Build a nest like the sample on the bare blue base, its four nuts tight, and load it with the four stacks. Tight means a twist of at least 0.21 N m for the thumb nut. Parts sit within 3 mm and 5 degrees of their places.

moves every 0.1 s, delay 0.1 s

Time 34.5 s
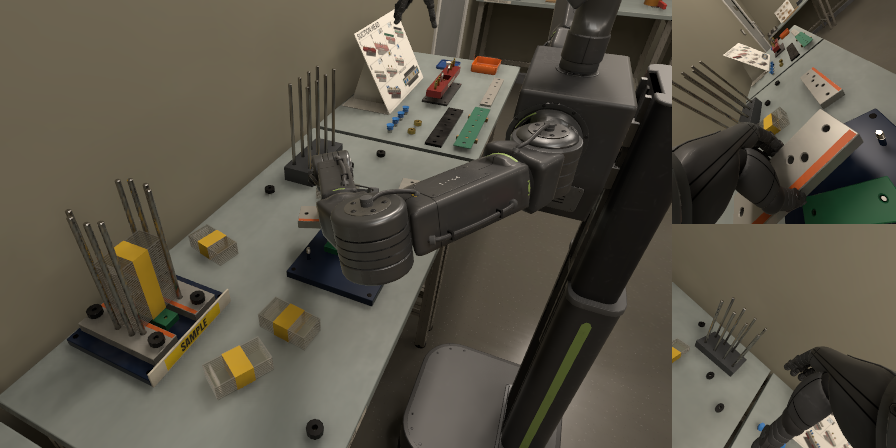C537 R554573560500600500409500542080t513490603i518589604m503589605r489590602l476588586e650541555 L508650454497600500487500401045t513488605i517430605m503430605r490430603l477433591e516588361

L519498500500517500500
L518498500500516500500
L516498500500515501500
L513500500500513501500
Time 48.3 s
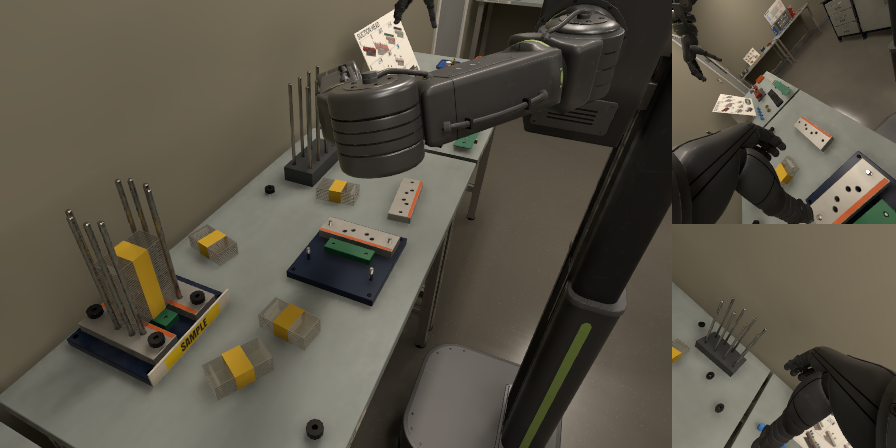C537 R554573560500600500409500542080t513490603i518589604m503589605r489590602l476588586e649517563 L518612455495600503454500411070t513502604i518420605m503420605r489419603l477419589e515552362

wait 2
L499500494500498500500t500497500i500504500m500503500r500502500l500510503
L498502488500495500500t500491500i500509500m500508500r500507500l500512503
L496505477500490500500t500488500i500512500m500512500r500511500
L495507468500486499500t500491500i500505500m500502500r500507500l500501500
L493509461500482499500t499500500i500502500m500501500r500500499l500501500
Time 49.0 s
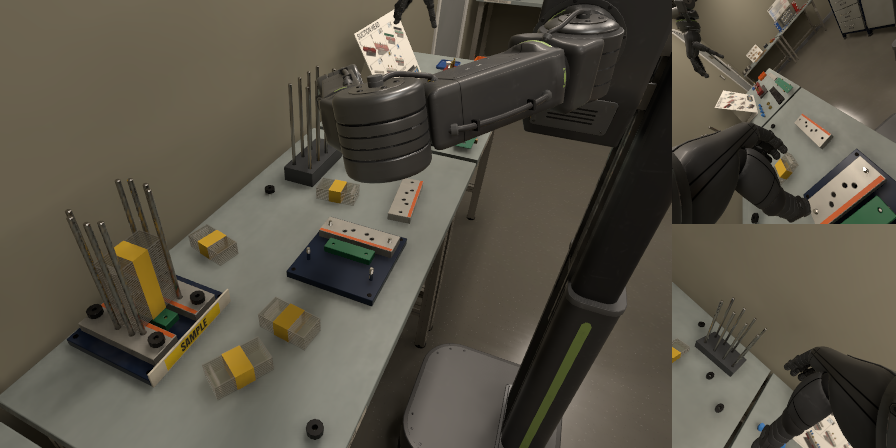C537 R554573560500600500409500542080t513490603i518589604m503589605r489590602l476588586e649517563 L517613451495600503459500409054t513494605i518428605m503427605r489426603l477430592e517552359

L492510458500481499500t499498500i500502500m500503500r500503500
L491510457500480499500t500488499i500508500m500506500l500501500
L490509456499480499500t500499500i500502500m500502500r500502500
L490509456499480499500t501495500i500503500m500502500r500502500
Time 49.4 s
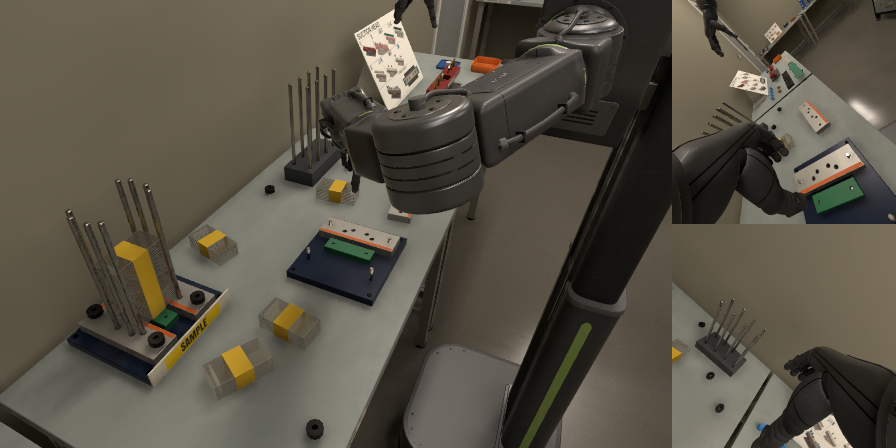C537 R554573560500600500409500542080t513490603i518589604m503589605r489590602l476588586e649517563 L514617438496600502480501402044t512489605i518432605m503431605r489430602l477430592e527552346

L490510455499480499500t500504500i500498500m500501500
L489510455500480499500m500501500
L489510456500480499500
L489510456499480499500i500499500
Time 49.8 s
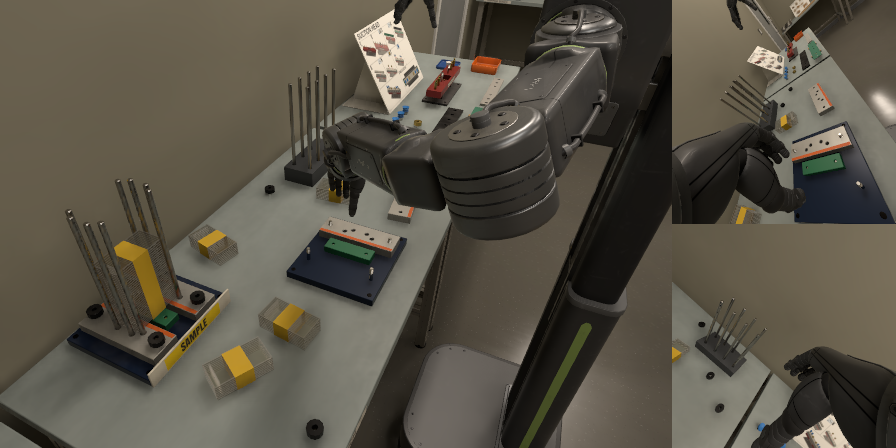C537 R554573560500600500409500542080t513490603i518589604m503589605r489590602l476588586e649517563 L511620422497600501504501400042t513488604i518433605m503433605r489432602l477430592e540550336

L490510456499480499500
L490510456499480499500
L490509456499480499500
L490511455499480499500
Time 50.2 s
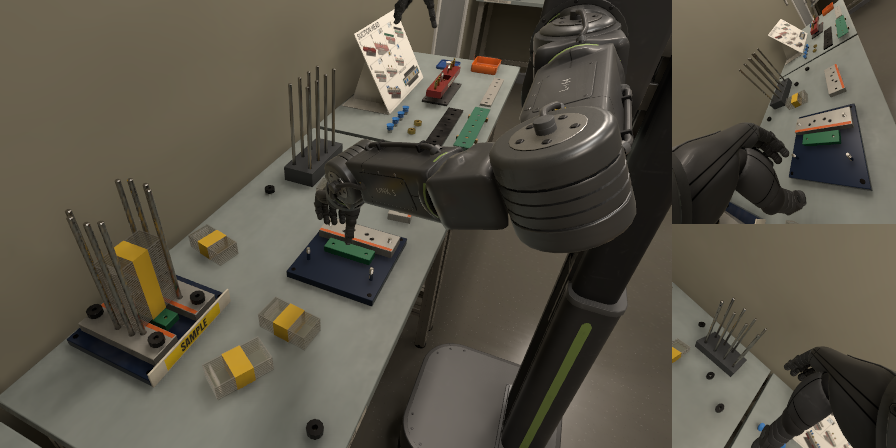C537 R554573560500600500409500542080t513490603i518589604m503589605r489590602l476588586e649517563 L507624407499600500528500404044t513489604i518433605m503433605r489432602l477430592e551548330

Re500500501 L490512454500480499500e525497491
L491515454500480500500
L493516454500480500500
L494518454499479500500
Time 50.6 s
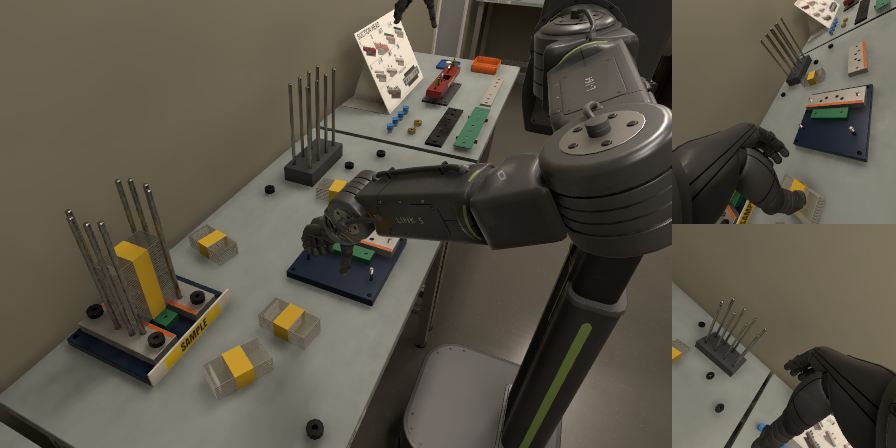C537 R554573560500600500409500542080t513490603i518589604m503589605r489590602l476588586e649517563 L503628391500600500550500414044t513489604i518433605m503433605r489432602l477430592e560546327

L495518454499479500500
L494519453499480500500
L494520453500480501500
L494520453500480501500e507502498
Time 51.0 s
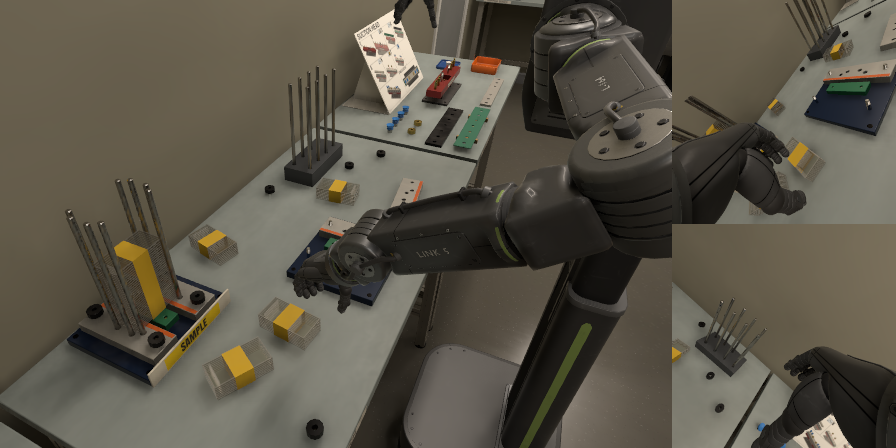C537 R554573560500600500409500542080t513490603i518589604m503589605r489590602l476588586e649517563 L501634376500600499570499429044t513489604i518433605m503433605r489432602l477430592e564545326

L495519452499480500500
L496519452499480500500
L496519453499480500500
L496519454500480500500
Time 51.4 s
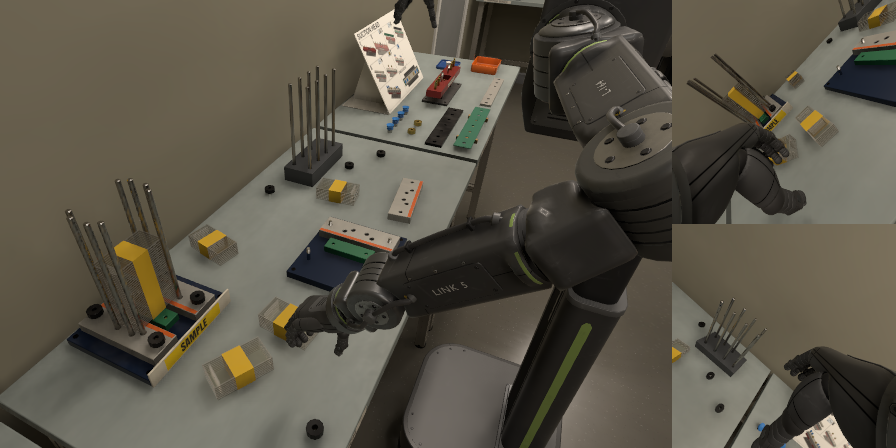C537 R554573560500600500409500542080t513490603i518589604m503589605r489590602l476588586e649517563 L499642360501600499585499447044t513489604i518433605m503433605r489432602l477430592e566545325

Re500500501 L495518456500482500500e501510500
L496514464499485501500
L497510474499489501500e504511499
L499505485e502505500
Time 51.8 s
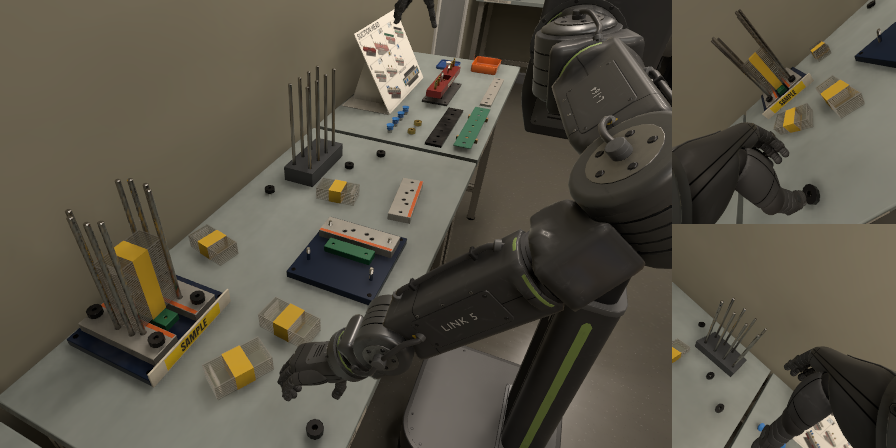C537 R554573560500600500409500542080t513490603i518589604m503589605r489590602l476588586e649517563 L497648345501600500594499467044t513489604i518433605m503433605r489432602l477430592e566548325

Le500501500
hold
hold
L501499500500500500500
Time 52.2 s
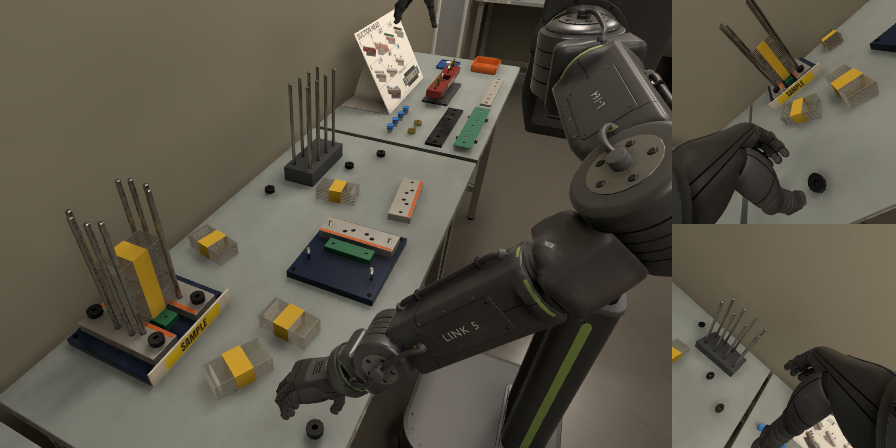C537 R554573560500600500409500542080t513490603i518589604m503589605r489590602l476588586e649517563 L497650341500600499596500472044t513489604i518433605m503433605r489432602l477430592e566549325

hold
hold
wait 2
R502502502500501500500
R505506505499503500500
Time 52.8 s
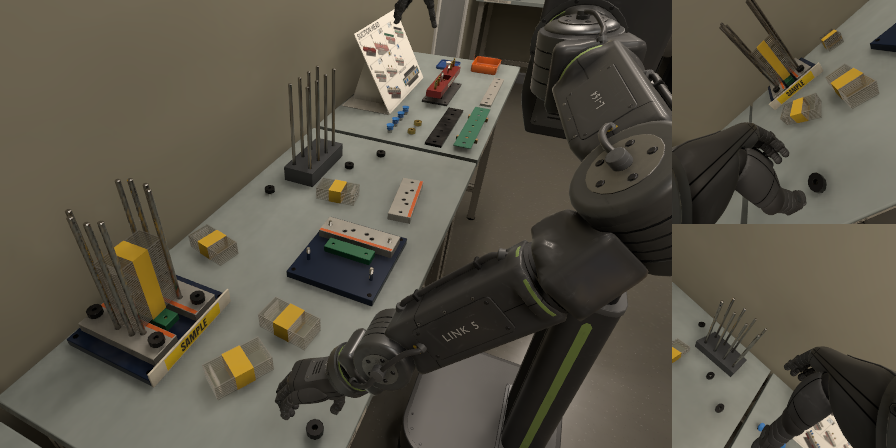C537 R554573560500600500409500542080t513490603i518589604m503589605r489590602l476588586e649517563 L497650341500600499596499472044t513489604i518433605m503433605r489432602l477430592e566549325

R508514510497506500500
R511523514496508500500
R514534517495511500500e509529507
R515544516493513499500e509539509
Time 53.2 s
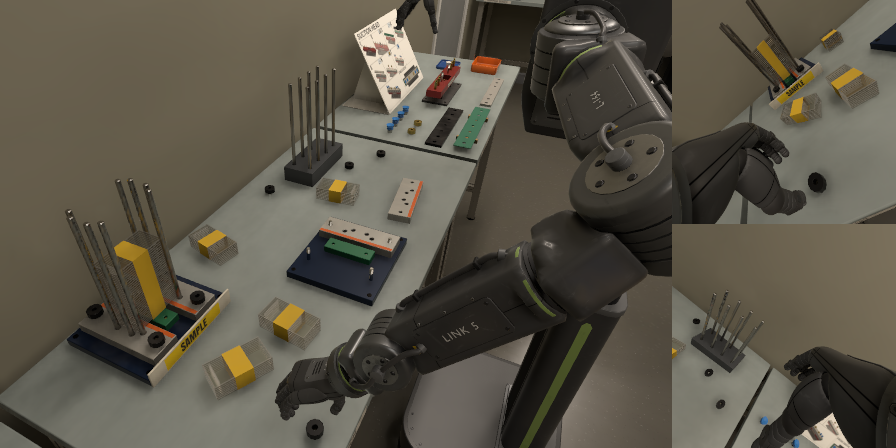C537 R556578563500600497412502548080t513490603i518589604m503589605r489590602l476588586e651520564 L497650341500600499596499472044t513489604i518433605m503433605r489432602l477430592e566549325

R514554511492514499500e507548510
R512564502491513497500e502555510
R507572490491511497500e495561509
R500578476491508496500e486565508
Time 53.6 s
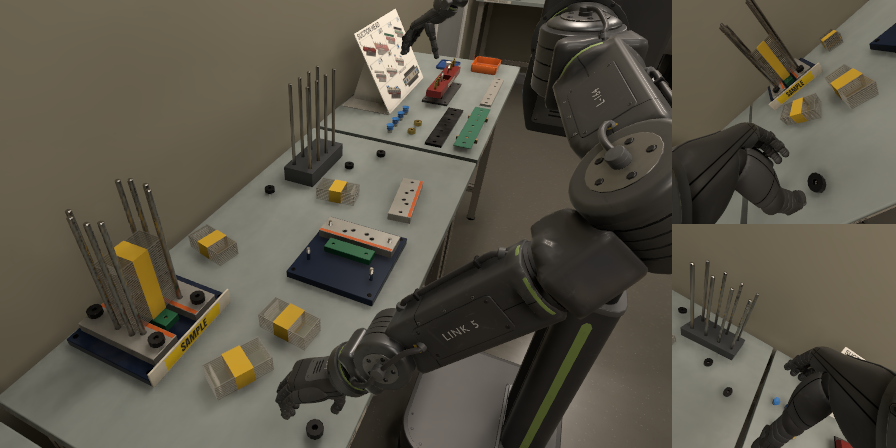C537 R561597566501599486421509561080t513490603i518589604m503590605r489590602l476588586e653535567 L497649342500600499596500472044t513489604i518433605m503433605r489432602l477430592e566549325

R493579462492505496500e477567505
R486575448493501495500e466564503
R482570436496497496500e457560500
R479561428499493497500e449553497
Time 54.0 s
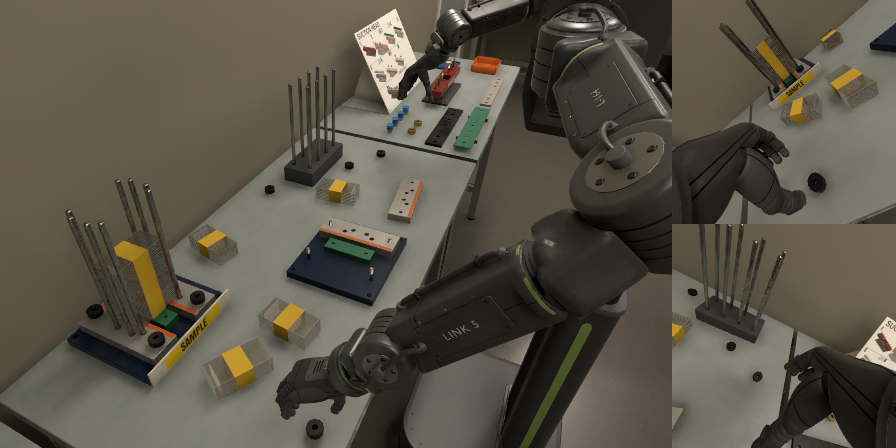C537 R558624553505597476425520564080t513490603i518589604m503590605r489590602l476588586e647558569 L497649342500600499596499472044t513489604i518433605m503433605r489432602l477430592e566549325

R479552424502489499500e443545495
R480543424504486501500e439536492
R483534428507484502500e438526490
R487526435508484504500e440517488
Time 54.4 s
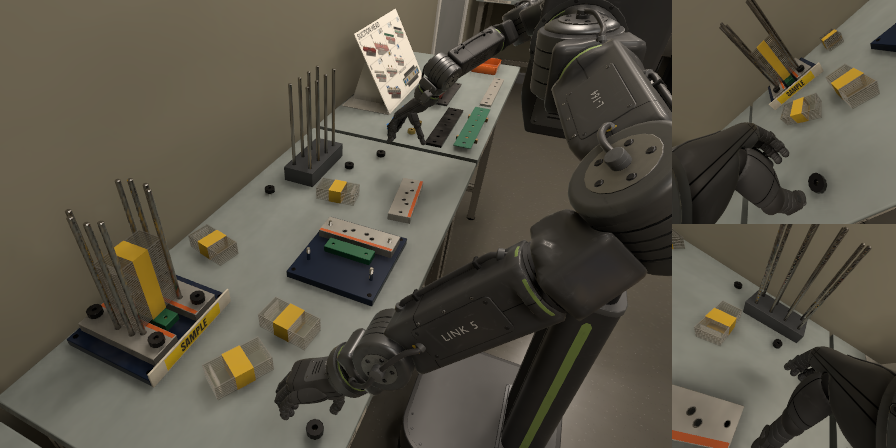C537 R551643527509597480418519554080t513490603i518589604m503590605r489590602l476588586e628575568 L497650341500600499596499472044t513489604i518433605m503433605r489432602l477430592e566549325

R491520443509483505500e444510487
R495515453509484506500e450505487
R497511464509485506500e456500488
R498508473508487506500e464498490
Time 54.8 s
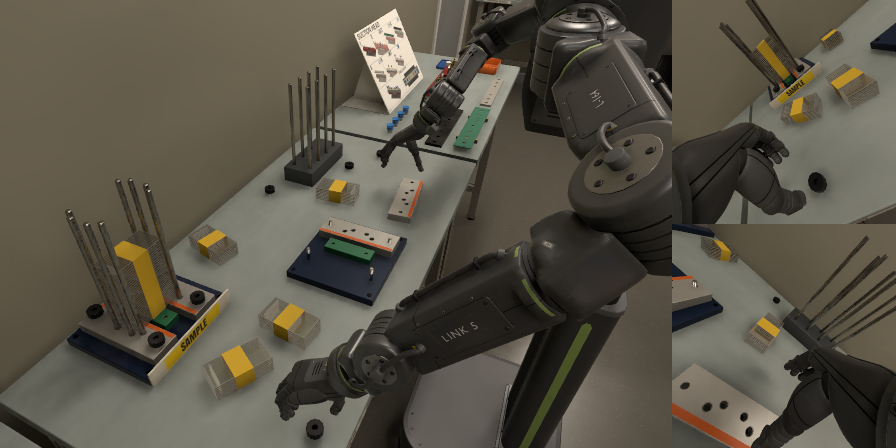C537 R547650507505600494407507537080t513490603i518589604m503590605r489590602l476588586e604580562 L497650341500600499596499472044t513489604i518433605m503433605r489432602l477430592e566549325

R499505481506490505500e472497492
R500503488504493504500e481497494
R501501494e489497497
hold
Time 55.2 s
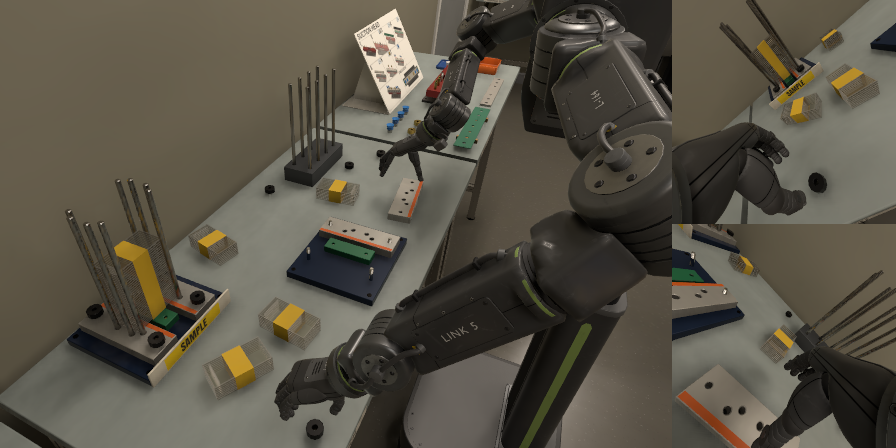C537 R546652502501600500404501528080t513490603i518589604m503590605r489590602l476588586e597579560 L497650341500600499596499472044t513489604i518433605m503433605r489432602l477430592e566549325

hold
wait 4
R502499501
hold
hold
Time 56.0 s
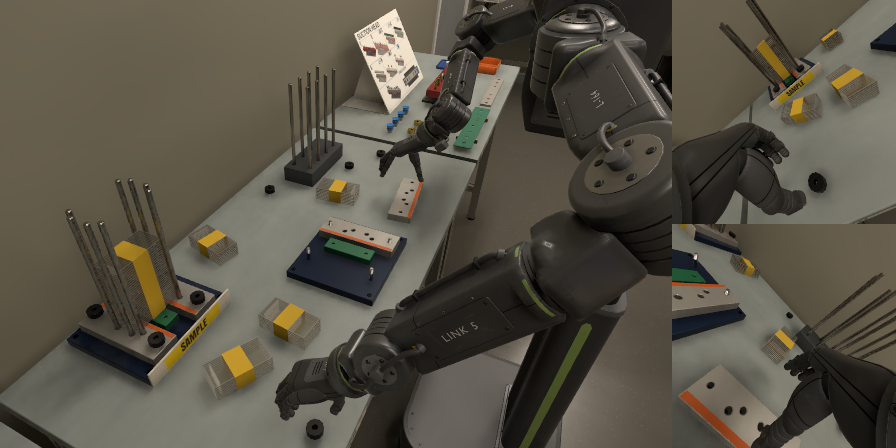C537 R546652501500600500404500528080t513490603i518589604m503590605r489590602l476588586e596578560 L497650341500600499596499472044t513489604i518433605m503433605r489432602l477430592e566549325

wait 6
R504504500t500502501i500498501m500498500r500498500l500499501
R506509499500501500500t500504501i500495501m500495500r500495500l500497502
R510515499500502500500t500504501m500495500r500495500
R512518499500503501500t500505500i500495500m500495500r500495500l500497502
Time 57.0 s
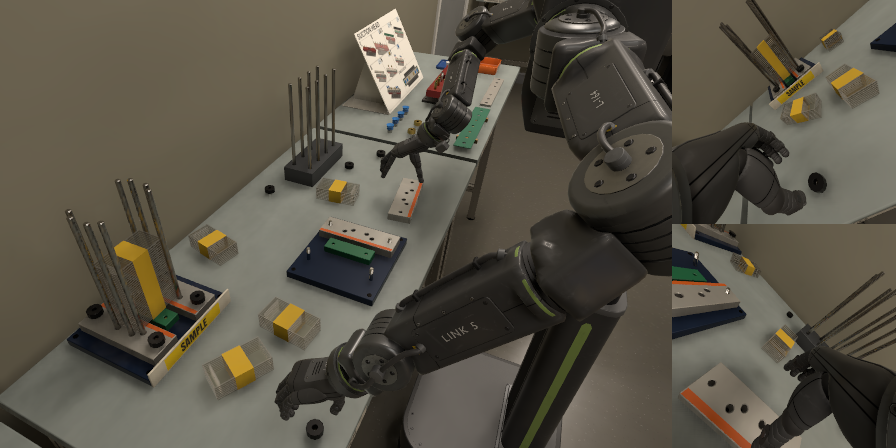C537 R547653501500600500404500528080t513492604i518587605m503587605r490588602l476587586e597579560 L497650341500600499596499472044t513489604i518433605m503433605r489432602l477430592e566549325

R512521500t500506501i500498500m500499500l500497502
R511521500500502501500t500516502i500493502m500496501r500498500
R508520500t500501500i500499500m500498500r500499500
R505518500500501500500e499508494
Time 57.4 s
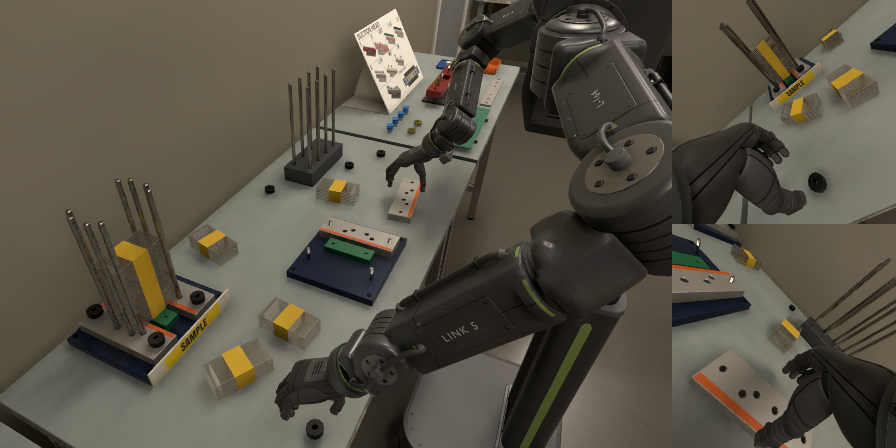C537 R550660501500600500405500531070t513500605i518581606m503583605r490583602l476582589e599584558 L497650341500600499596499472044t513489604i518433605m503433605r489432602l477430592e566549325

R502517500e497507494
R501516500e497506494
R501513500i500501500
R502510501t500499500
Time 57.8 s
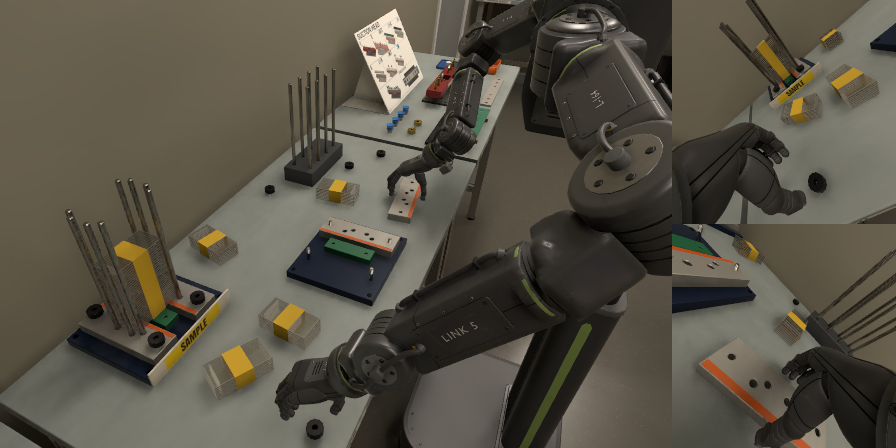C537 R551666501500600500405500531070t513498605i518581605m503581605r490582602l477581589e599587556 L497650341500600499596499472044t513489604i518433605m503433605r489432602l477430592e566549325

hold
hold
hold
R501500500
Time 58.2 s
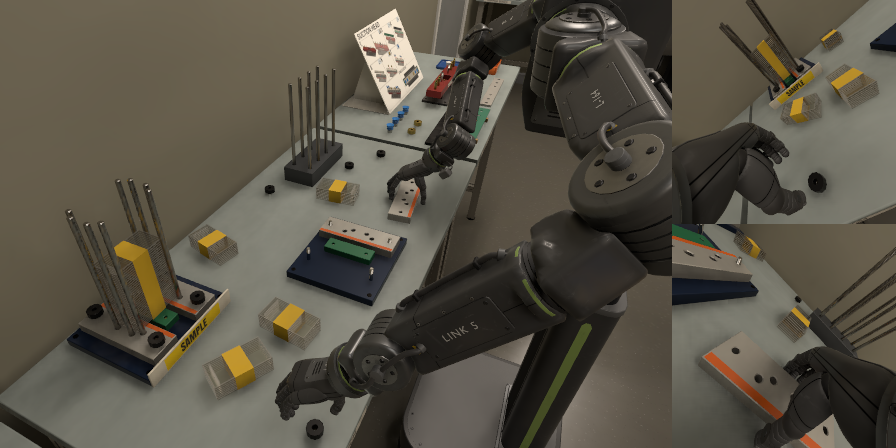C537 R551669501500600500405500531072t513497605i518582605m503581605r490582602l477581589e599588555 L497650341500600499596499472044t513489604i518433605m503433605r489432602l477430592e566549325

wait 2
Rt500505500i500495500m500495500r500495500l500495502
hold
Rm500495500r500495500l500495502
Rt500504500i500496500m500495500r500495500l500495501
Rt500504500i500495500m500495500r500495500l500495500
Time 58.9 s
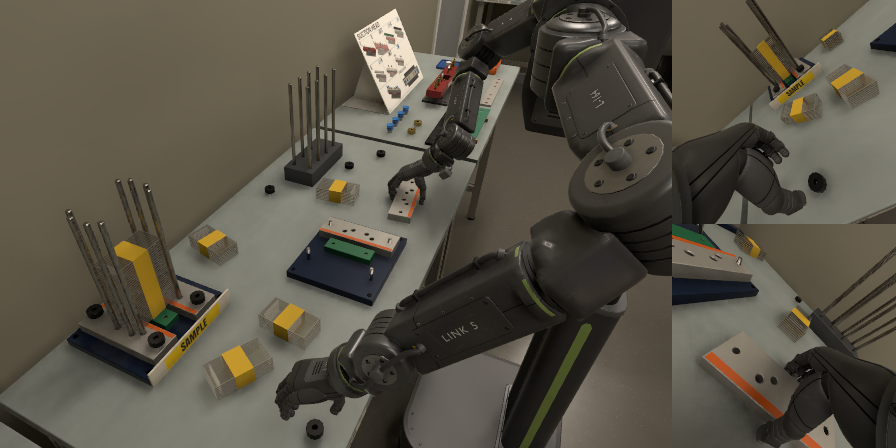C537 R551669501500600500405500531062t513502605i518577605m503577605r490578602l477575592e599588555 L497650341500600499596499472044t513489604i518433605m503433605r489432602l477430592e566549325

Rt500504500m500495500r500495500l500497500
Rt500504500i500495500m500501500r500495500l500503500
Rt500499500i500499500m499500500r500495500l500503500
Rt500513499i500493500m500496499r500499500l501500500
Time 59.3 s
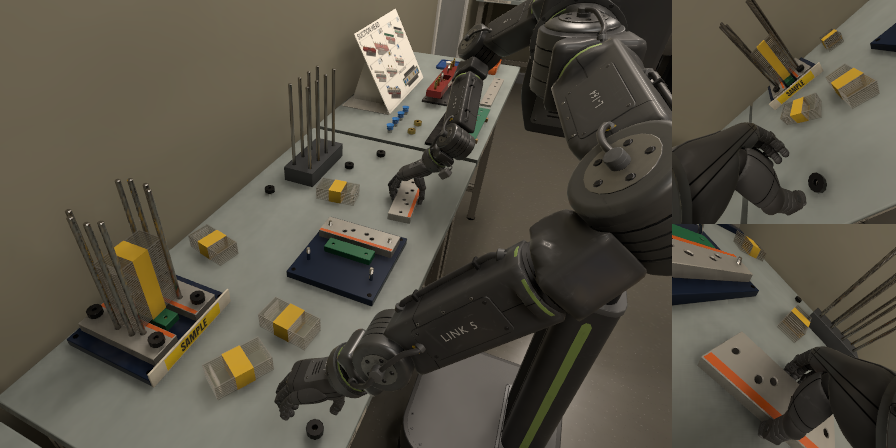C537 R551669501500600500405500531055t513505605i518573605m503574605r490572602l477574592e599588555 L497650341500600499596499472044t513489604i518433605m503433605r489432602l477430592e566549325

Rt501527496i500487499m500491499r500497500l500499500
Rt503537491i500481497m501489498r500495500l500498500
Rt503534492
Rt503536490i499479497m500486498r500494499l500498500
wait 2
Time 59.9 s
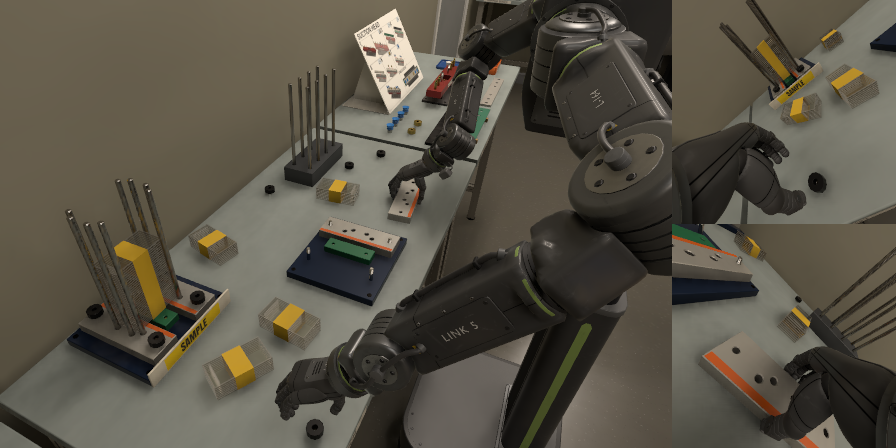C537 R551669501500600500405500531050t513509605i518571605m503572605r490571602l477572592e599588555 L497650341500600499596499472044t513489604i518433605m503433605r489432602l477430592e566549325

Rt502536489i500478496m500486498r500494500l500498500
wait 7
R501499501
R501498501
R501495500m501487497r501494499l500498500
R501493500
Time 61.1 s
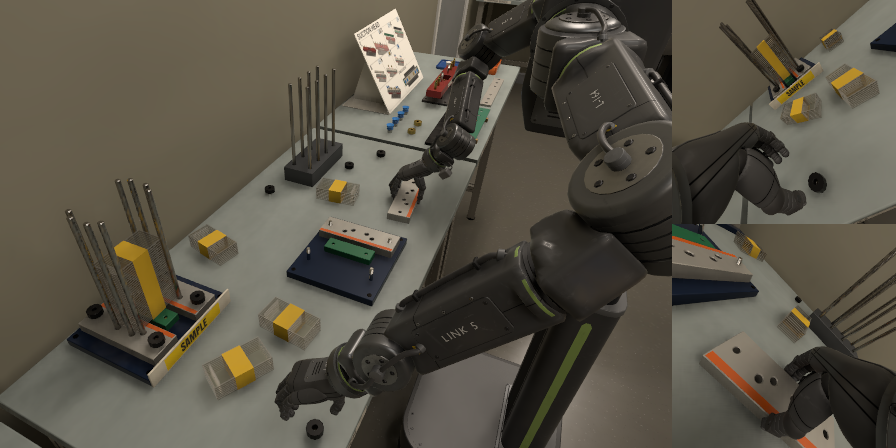C537 R551669501500600500405500531045t513511605i517569605m503569606r489568602l477570592e599588555 L497650341500600499596499472044t513489604i518433605m503433605r489432602l477430592e566549325

R501491500
R501491500
R501492500
R501492500
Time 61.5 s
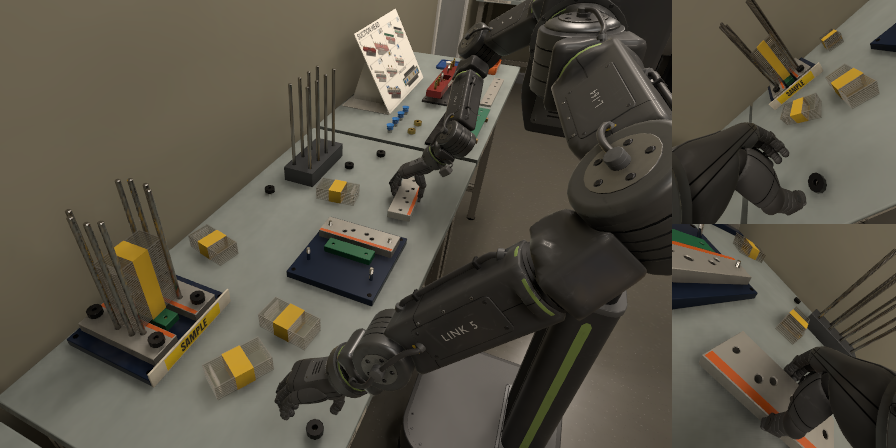C537 R551667501500600500405500531045t514511605i518568605m503569606r490568602l477569592e599587556 L497650341500600499596499472044t513489604i518433605m503433605r489432602l477430592e566549325

hold
hold
Rt500537489l500498500
hold
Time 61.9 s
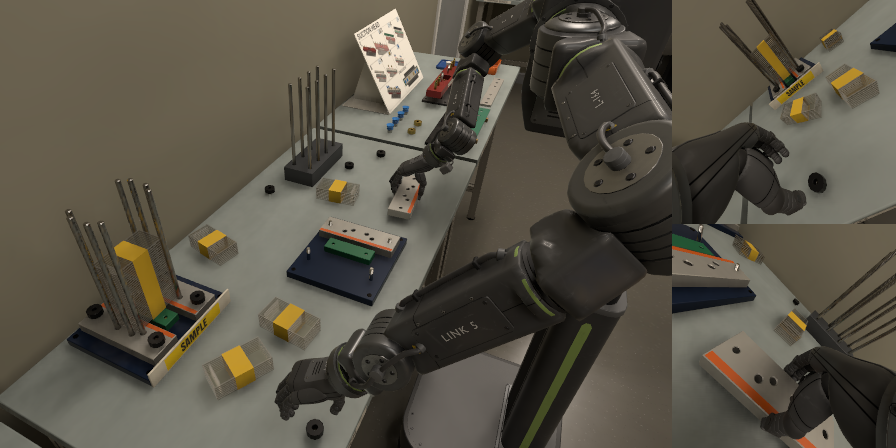C537 R551665501500600500405500531045t514511605i518568605m503569606r490568602l477569592e599587556 L497650341500600499596499472044t513489604i518433605m503433605r489432602l477430592e566549325

hold
R501495500
R500492500
R499486501500499500500
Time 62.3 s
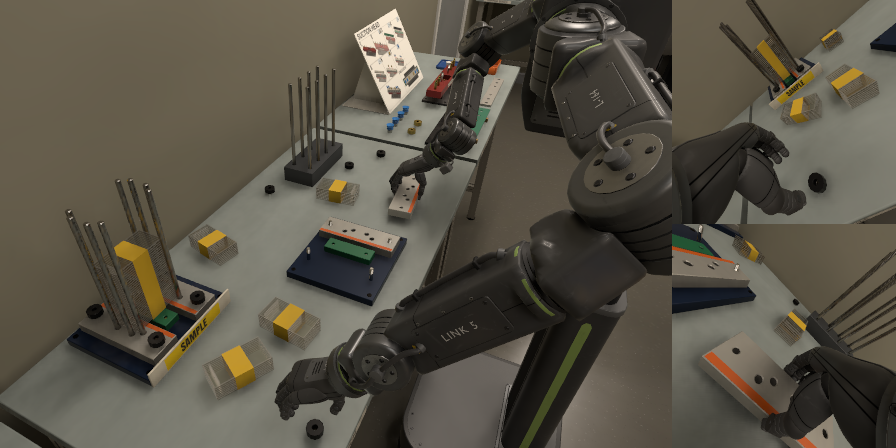C537 R551665501500600500405500531045t513511605i518568605m503569606r490568602l477567592e599587556 L497650341500600499596499472044t513489604i518433605m503433605r489432602l477430592e566549325

R499482501500498500500
R499479501500497500500e497487507
R499478501500496500500
R498477501500496500500
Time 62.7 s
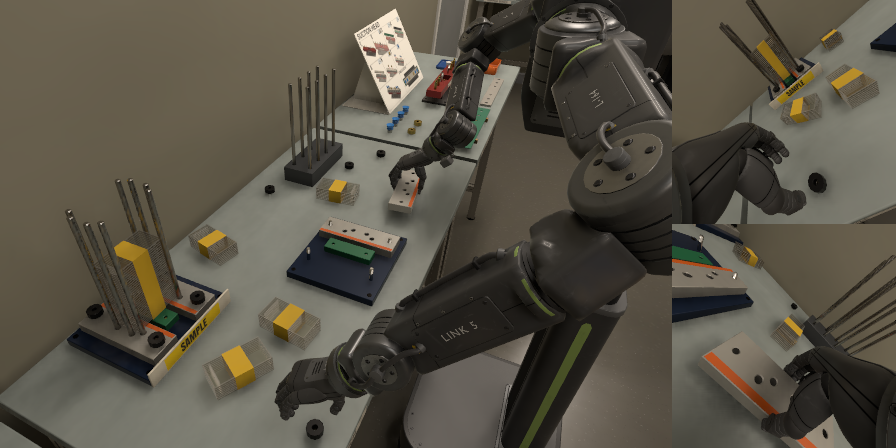C537 R550660501500600500404500530045t513511605i518568605m503569606r490568602l477567592e599584558 L497650341500600499596499472044t513489604i518433605m503433605r489432602l477430592e566549325

R498477500500496500500
R495479495500494500500
R493483490500492500500
R489489483500489500500e483494495
